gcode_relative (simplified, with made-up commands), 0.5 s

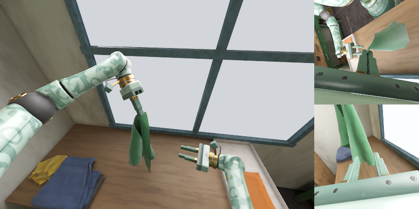R 424 -68 1074, 24 96 -15, 97 -25 0, 35. L 444 128 1288, -41 -44 -80, 49 63 -60, 2. Base. Head 8 38. Camera 103 12 1609, 78 11 -62, 14 -99 0

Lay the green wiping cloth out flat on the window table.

T1 G91 G1 X-14.6 Y3.8 Z-31.5 A0.7 B0.1 C-5.2 S37.7
T2 G91 G1 X6.8 Y3.0 Z11.5 A-0.4 B0.4 C15.0 S0.0
